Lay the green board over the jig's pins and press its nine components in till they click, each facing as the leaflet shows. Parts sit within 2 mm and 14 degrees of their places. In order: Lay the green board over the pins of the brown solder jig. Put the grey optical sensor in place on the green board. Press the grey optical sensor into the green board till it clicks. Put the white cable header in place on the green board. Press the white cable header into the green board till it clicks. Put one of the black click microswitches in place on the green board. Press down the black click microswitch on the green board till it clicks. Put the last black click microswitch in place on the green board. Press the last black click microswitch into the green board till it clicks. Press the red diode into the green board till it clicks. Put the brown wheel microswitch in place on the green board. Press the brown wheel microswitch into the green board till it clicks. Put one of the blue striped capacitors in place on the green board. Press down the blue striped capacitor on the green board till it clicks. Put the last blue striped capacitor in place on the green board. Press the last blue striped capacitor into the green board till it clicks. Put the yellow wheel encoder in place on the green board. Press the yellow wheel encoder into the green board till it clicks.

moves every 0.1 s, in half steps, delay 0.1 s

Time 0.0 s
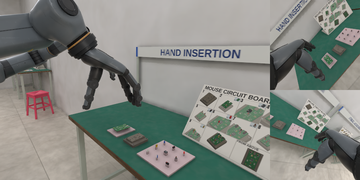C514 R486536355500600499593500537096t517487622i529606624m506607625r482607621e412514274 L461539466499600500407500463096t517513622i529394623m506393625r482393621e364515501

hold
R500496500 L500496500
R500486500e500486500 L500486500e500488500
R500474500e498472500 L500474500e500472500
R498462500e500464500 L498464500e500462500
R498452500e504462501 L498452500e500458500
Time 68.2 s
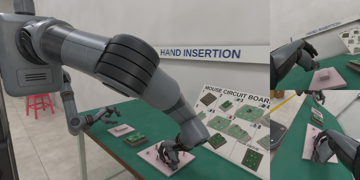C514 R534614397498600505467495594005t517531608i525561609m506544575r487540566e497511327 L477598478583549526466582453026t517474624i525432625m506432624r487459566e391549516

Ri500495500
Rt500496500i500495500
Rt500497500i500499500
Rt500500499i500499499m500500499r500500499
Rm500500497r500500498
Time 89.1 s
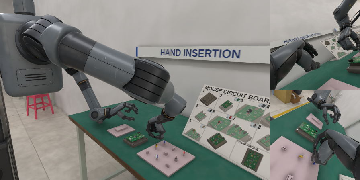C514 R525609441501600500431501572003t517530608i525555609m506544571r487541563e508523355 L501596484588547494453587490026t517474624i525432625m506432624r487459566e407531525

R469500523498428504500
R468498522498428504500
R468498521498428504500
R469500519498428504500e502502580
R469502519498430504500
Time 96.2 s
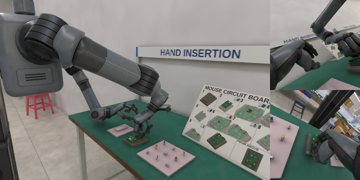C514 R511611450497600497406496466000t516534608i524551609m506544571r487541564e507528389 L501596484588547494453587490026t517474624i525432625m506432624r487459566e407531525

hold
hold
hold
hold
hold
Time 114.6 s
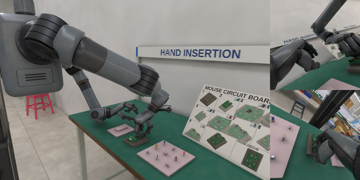C514 R512611450497600498406496466000t517535607i524551608m506544572r487541564e507528389 L501596484588547494453587490026t517474624i525432625m506432624r487459566e407531525

Rt500499500i501507500
Ri500506500
Rt500501500i500502500
Rt500497500i500504500
hold
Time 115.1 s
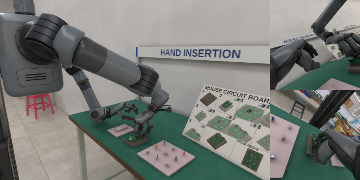C514 R512611450496600498406496466001t517534608i525559609m506544575r487540567e507528389 L501596484588547494453587490026t517474624i525432625m506432624r487459566e407531525

hold
hold
Rt500496500i500504500
R499496502
hold
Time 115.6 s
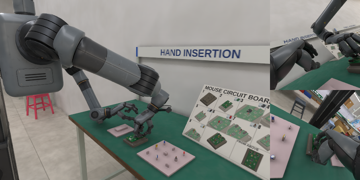C514 R512611450496600497406496466009t517529607i526564609m506544575r487540567e507528389 L501596484588547494453587490026t517474624i525432625m506432624r487459566e407531525

hold
hold
R501492498
R499482497500504500500
R498476499501514498500
R499478502499528497500e511486472
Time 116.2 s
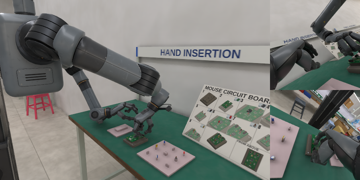C514 R512608450497600498405496468010t517528607i526565609m506544575r487540567e508527386 L501596484588547494453587490026t517474624i525432625m506432624r487459566e407531525

R502486501499546497500e511490461
R504492502501562498500e507496446
R503498499501568498500
R502498501501570498500
R502500501501572498500
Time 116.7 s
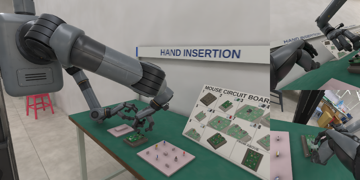C514 R512606450499600498402499518010t517528607i526565609m506544575r487540567e510526372 L502596484588547494453587490026t517474624i525432625m506432624r487459566e407531525

R502500501502572496500
R504500500502572496500e494490431
R504500500503572497500
R503500497503570497500
R503502497502572496500
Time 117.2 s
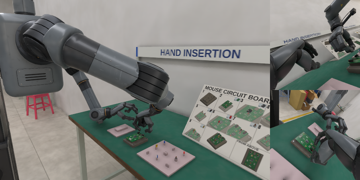C514 R513606450501600499435501576010t517528607i526565609m506544575r487540567e508524354 L501596484588547494453587490026t517474624i525432625m506432624r487459566e407531525

R503502497502572496500
R501500498503572497500
R499500497505570498500
R498500499505570498500
R499500497503570497500
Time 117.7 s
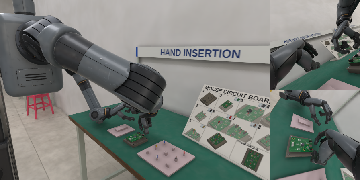C514 R514606449502600500497500600010t517528607i526565609m506544575r487540567e500529342 L501596484588547494453587490026t517474624i525432625m506432624r487459566e407531525

R501502498503572497500
R501502498503572497500
R501502498503574497500
R501500498503574497500
R499502497502572496500
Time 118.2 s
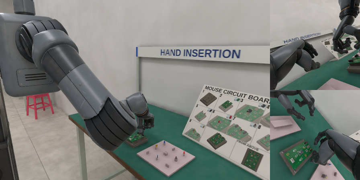C514 R514606449502600502554497584010t517528607i526565609m506544575r487540567e486545339 L501596484588547494453587490026t517474624i525432625m506432624r487459566e407531525

R499502497501570498500e446558537
R499502497503564499500
R500500500501550498500
R500502500499534497500
R500500500501516498500
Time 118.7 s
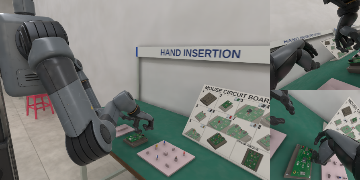C514 R514606449504600503593495537010t517528607i526565609m506544575r487540567e471560350 L501596484588547494453587490026t517474624i525432625m506432624r487459566e407531525

hold
hold
hold
hold
hold
hold
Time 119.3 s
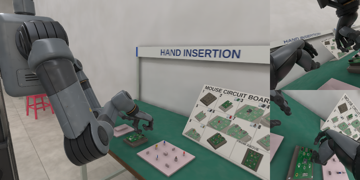C514 R514606449505600503594495533010t517528607i526565609m506544575r487540567e471561350 L501596484588547494453587490026t517474624i525432625m506432624r487459566e407531525

R499502502498490499500t500498500i500502500
R499504502498478499500
R498506504498466499500
R497512505498458499500
R498516504500464500500e526476477
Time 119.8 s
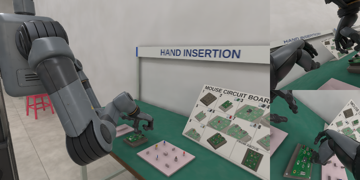C514 R513607450505600502584494554013t517526607i526567609m506544575r487540567e474557346 L501596484588547494453587490026t517474624i525432625m506432624r487459566e407531525

R498520499500476500500
R498518499500488500500
R499512502
R499506502
hold
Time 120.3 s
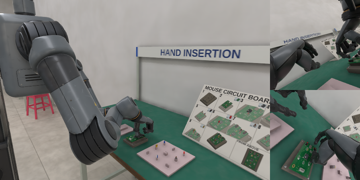C514 R513611450505600502577495563013t517526607i526567609m506544575r487540567e476555344 L501596484588547494453587490026t517474624i525432625m506432624r487459566e407531525

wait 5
R502502501
R505502504t500499501
R506502505
R506502505
hold
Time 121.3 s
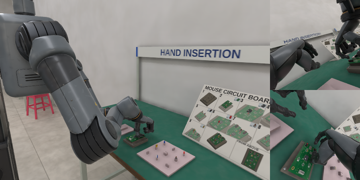C514 R514611451505600502577495563014t517525608i526567609m506544575r487540567e477555345 L501596484588547494453587490026t517474624i525432625m506432624r487459566e407531525

hold
hold
Rt500501499
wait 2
R502500501
hold
R502500501
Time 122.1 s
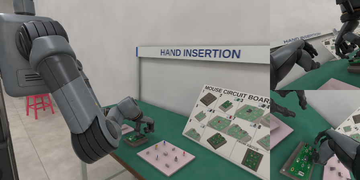C514 R514611451505600502577495563013t517526607i526567609m506544575r487540567e477555345 L501596484588547494453587490026t517474624i525432625m506432624r487459566e407531525

hold
hold
hold
R498500499
R496498498t500500501
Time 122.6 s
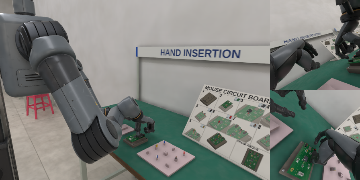C514 R515611451505600503577494563013t517526607i526567609m506544575r487540567e477555345 L501596484588547494453587490026t517474624i525432625m506432624r487459566e407531525

R495496496
R495496496
hold
R498500499
hold
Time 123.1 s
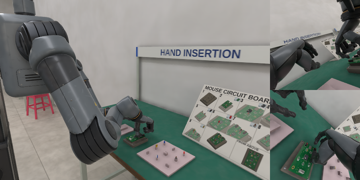C514 R514611450505600503577494563013t517525608i526567609m506544575r487540567e477555345 L501596484588547494453587490026t517474624i525432625m506432624r487459566e407531525

Rt500500499
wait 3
R500494500500514500500
R500490500502526501500t500502500i500498500
R499492497501530503500t500501500i500499500
R498496495499530502500t501502500i500498500m500500498r500500498
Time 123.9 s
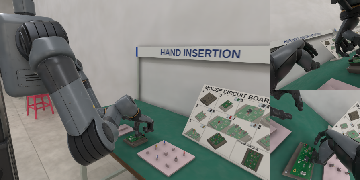C514 R514610450505600503585494553012t517526607i526566609m506544575r487540567e474557346 L501596484588547494453587490026t517474624i525432625m506432624r487459566e407531525

R499496493500532500500t500504500i499496500m500500501r500501500
R501498494502530501500i500495500m500500501e485512517
R502500496500518500500i500496500r500500501
Rt500502500
Rt500502500i500499500
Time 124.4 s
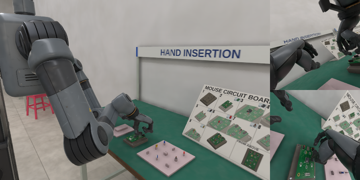C514 R514609449505600502594495532005t517531607i525561609m506544575r487540567e470561350 L501596484588547494453587490026t517474624i525432625m506432624r487459566e407531525

Rt500502500i500496500
Rt500503500i500495500
Rt500503500i500495500
Rt500504500i500495500
Ri500495500
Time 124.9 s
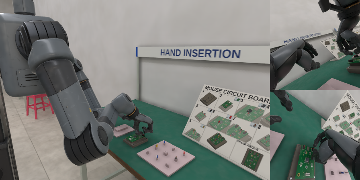C514 R514609449505600502594495533000t517535607i525555609m506544575r487540567e470561350 L501596484588547494453587490026t517474624i525432625m506432624r487459566e407531525

Rt500504500i500496500
Rt500504500i500497500
R498502499t500504500
R498506499t500504500
R500508500t501501499i500498499m500500499r500500499
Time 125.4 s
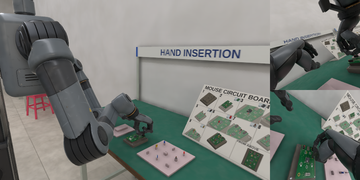C514 R513610449505600502594495533000t517539608i524551609m506544575r487540567e470561350 L501596484588547494453587490026t517474624i525432625m506432624r487459566e407531525

R500508500t501502498i500496498m500500497r500500497
hold
Rm500500497r500500497
Rm500500497r500500497
Rm500500497
Ri500498499r500501498
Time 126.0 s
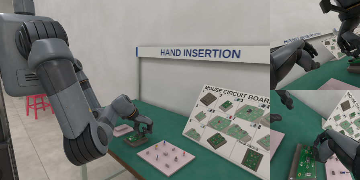C514 R514610449505600502594495533000t517539607i524550609m506544570r487540562e470561350 L501596484588547494453587490026t517474624i525432625m506432624r487459566e407531525

R503496499500498500500t501500500i500501499m500499500r500500501
R507490494500494500500t500496500i500507500m500500504r500500503
R520484485500480500500t500493501i501510500m500500506r500499505
R533484476499466502500i501509501r500500504
R550492464499450502500t500496500
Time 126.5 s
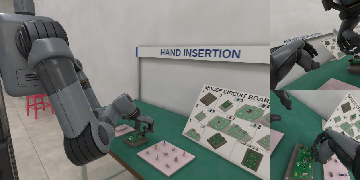C514 R516608447504600502590495543000t517534608i525558609m506544574r487540565e474557345 L501596484588547494453587490026t517474624i525432625m506432624r487459566e407531525

R561502453499438502500i500502500
R564502448499434502500t500499500
R563496450499434502500e575388453
R559494454501438503500
R552494460501446503500e571386495
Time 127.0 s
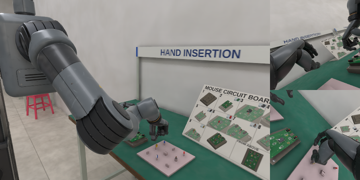C514 R532608434502600502552497585004t517531608i525561609m506544575r487540567e491532331 L501596484588547494453587490026t517474624i525432625m506432624r487459566e407531525

R548494463502452501500e565392512
R546496462502458501500e550416521
R543500465500464500500e534446522
R537500468499464502500e518482519
R543500465499456502500e505518518
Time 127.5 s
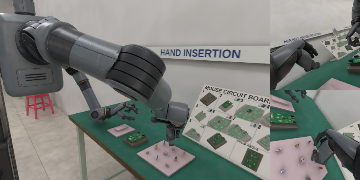C514 R544608424500600503514497599004t517531608i525561609m506544575r487540567e502514335 L501596484588547494453587490026t517474624i525432625m506432624r487459566e407531525

R549500461501446503500e504540529
R545506464503450503500e508540539
R535512472504462502500
R519520482500478500500
R505524489497490501500
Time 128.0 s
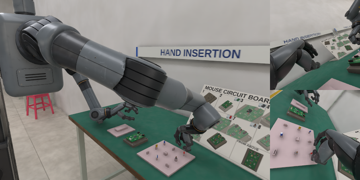C514 R555609416498600505475495597004t517531608i525561609m506544575r487540567e504522343 L502596484588547494452587490026t517474624i525432625m506432624r487459566e407531525

R500520496
R499514497500500500500
R498510499
hold
hold
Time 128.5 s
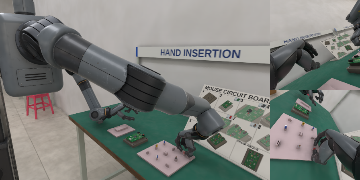C514 R555613415497600505472495596004t517531608i525561609m506544575r487540567e504524345 L501596484588547494453587490026t517474624i525432625m506432624r487459566e407531525

hold
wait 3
R501500498
R502502496
R502502496
hold
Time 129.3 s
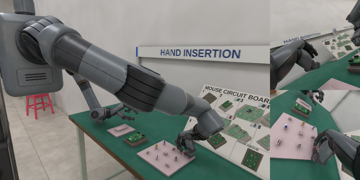C514 R556614414497600504473495596004t517531608i525561609m506544575r487540567e504525345 L501596484588547494453587490026t517474624i525432625m506432624r487459566e407531525

hold
hold
hold
hold
hold
hold
R499498502
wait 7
Rt500505500i500495500
hold
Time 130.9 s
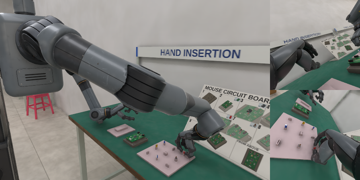C514 R556614414497600504473495596004t517532608i525561609m506544575r487540567e504525345 L501596484588547494453587490026t517474624i525432625m506432624r487459566e407531525

Rt500505500i500495500
Rt500503500i500495500
Rt500503500i500495500
Rt500499500i500499500
Rt501501499i500499499m500500498r500500499
